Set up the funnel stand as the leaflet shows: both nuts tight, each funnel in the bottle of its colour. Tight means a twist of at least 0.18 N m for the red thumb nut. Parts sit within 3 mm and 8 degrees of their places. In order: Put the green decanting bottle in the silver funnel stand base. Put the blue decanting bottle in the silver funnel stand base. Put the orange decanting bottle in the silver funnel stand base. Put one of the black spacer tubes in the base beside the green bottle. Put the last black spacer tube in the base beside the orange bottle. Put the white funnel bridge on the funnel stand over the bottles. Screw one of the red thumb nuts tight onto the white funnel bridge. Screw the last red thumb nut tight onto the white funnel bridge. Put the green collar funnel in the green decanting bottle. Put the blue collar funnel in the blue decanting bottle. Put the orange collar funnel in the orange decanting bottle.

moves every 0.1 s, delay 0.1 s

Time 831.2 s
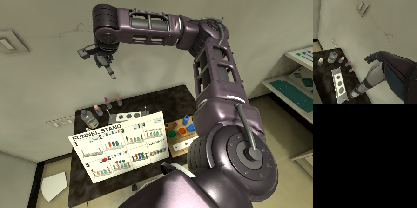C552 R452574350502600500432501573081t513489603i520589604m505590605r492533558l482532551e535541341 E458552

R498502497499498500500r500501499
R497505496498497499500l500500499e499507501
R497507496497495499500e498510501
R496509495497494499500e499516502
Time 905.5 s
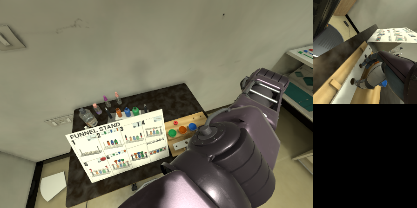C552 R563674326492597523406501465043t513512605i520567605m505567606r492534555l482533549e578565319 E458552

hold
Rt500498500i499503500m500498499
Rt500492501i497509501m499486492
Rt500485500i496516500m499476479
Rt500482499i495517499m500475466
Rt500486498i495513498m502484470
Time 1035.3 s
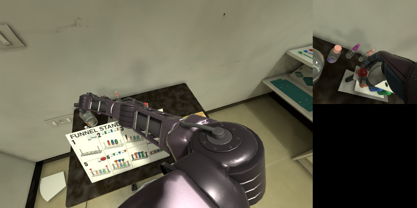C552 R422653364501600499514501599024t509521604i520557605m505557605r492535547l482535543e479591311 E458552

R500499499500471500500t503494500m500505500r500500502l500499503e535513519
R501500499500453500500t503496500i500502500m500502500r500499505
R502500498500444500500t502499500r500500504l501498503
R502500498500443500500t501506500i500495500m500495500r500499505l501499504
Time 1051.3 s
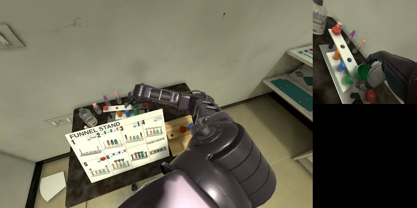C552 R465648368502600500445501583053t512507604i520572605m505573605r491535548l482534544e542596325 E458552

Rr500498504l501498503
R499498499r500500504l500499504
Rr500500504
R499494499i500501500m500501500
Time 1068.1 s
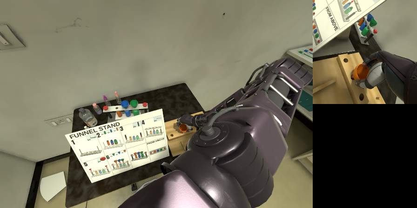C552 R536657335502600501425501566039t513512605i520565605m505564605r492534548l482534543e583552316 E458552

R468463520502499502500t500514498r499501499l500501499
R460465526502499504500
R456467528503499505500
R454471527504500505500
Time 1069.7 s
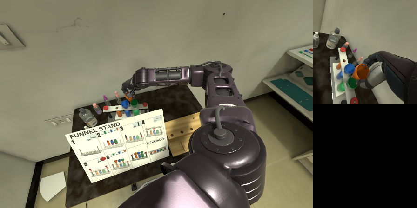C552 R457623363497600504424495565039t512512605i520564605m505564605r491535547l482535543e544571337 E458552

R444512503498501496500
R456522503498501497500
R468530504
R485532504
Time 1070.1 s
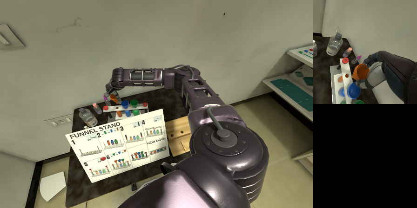C552 R439631365502600500424501566039t512512605i520564605m505564605r491535547l482535543e523577337 E458552

R496529502501500500500e490510496
R501517500
R501507499
hold
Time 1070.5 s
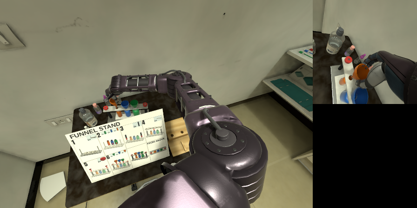C552 R438639366502600501424501565039t512512605i520564605m505564605r491535547l482535543e520580336 E458552

hold
hold
R501501499
R501504499501500499500
R501507499
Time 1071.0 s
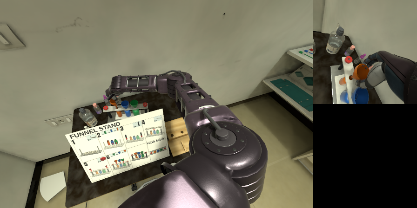C552 R438639366502600501424501566039t512512605i520564605m505564605r491535547l482535543e520580336 E458552

R500509498
R500511498
R500512498
R501512498
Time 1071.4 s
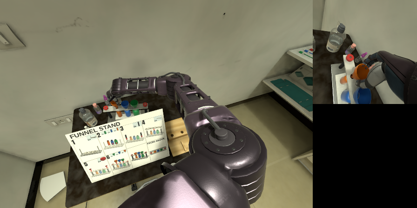C552 R438643366503600501424501566039t512512605i520564605m505564605r491535547l482535543e519582335 E458552

R501510498
R500507499
R500504499
R500503499
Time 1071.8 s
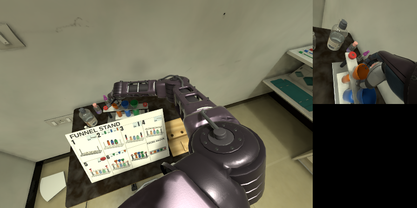C552 R438647366503600502424501566039t512512605i520564605m505564605r491535547l482535543e519584334 E458552

R500502499
hold
hold
Rt501511498i499494499m500495499r500501500
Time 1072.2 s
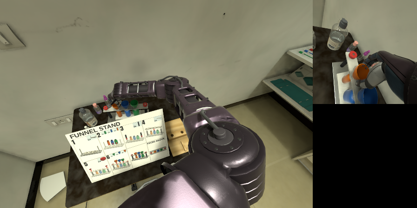C552 R438648366503600502424501566039t512512604i520564605m505564606r491535547l482535543e519584334 E458552

Rt500504500i500498500m500498500
R500499499t500499500i500501500m500501500r500499500
Rt500497500i500503500m500503500r500499500
Rt500495500i500505500m500505500
Rt500493500i500507500m500508500r500500503l500499503
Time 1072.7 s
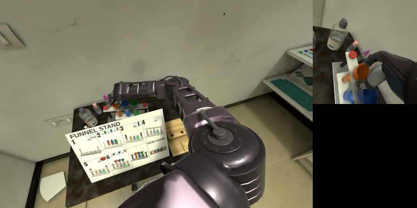C552 R438648366503600502424501566044t512510605i520567605m505566606r491535547l482535543e519584334 E458552

R500499498t500496500i500505500m500506500r500499503
Rt500499500r500499506l500498505
Rl500500503
Rl500500503
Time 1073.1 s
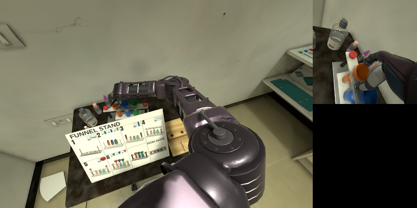C552 R438648366503600502424501566055t512506605i520573605m505573606r492534553l482533547e519584334 E458552

R500497499r500500502
R500491499r500500502
R499484499t500494500i500506500m500506500l501500501
R500476498t500490500i500510500m500510500
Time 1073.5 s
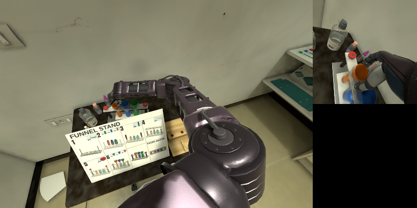C552 R438645366503600502424501565057t512505605i520574605m505575606r492534555l482533549e519583334 E458552

R501469496
R503463489l500499501
R505462483
R507466477
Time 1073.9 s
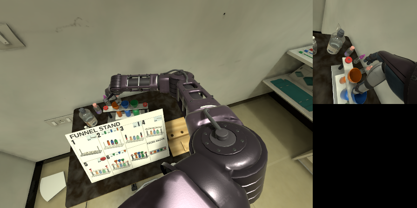C552 R439632362502600502424501566074t512496605i520582605m505583606r492534556l482533550e523578337 E458552

R508473475e514488504
R507479477e510490503
R505485480e507493502
R503492488
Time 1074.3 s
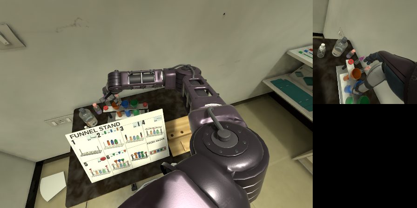C552 R442624355502600502425500566074t512496605i520582605m505583606r492534556l482532550e527575338 E458552

R501497494
R500499498
hold
hold
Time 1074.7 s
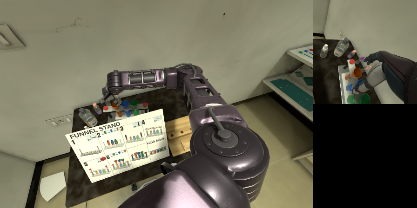C552 R442622353503600502425501566074t512496605i520582605m505583606r492534556l482532550e528574338 E458552

hold
hold
hold
hold
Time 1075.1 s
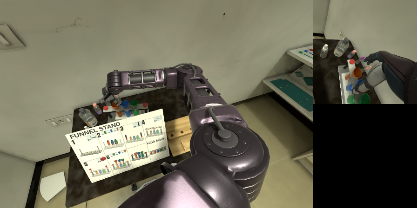C552 R442622353503600502424501566074t512496605i520582605m505583606r492534556l482532550e528574338 E458552

hold
hold
hold
hold
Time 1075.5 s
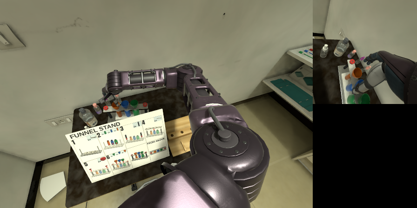C552 R442622353503600502424501566074t512496605i520582605m505583606r492534556l482532550e528574338 E458552

done
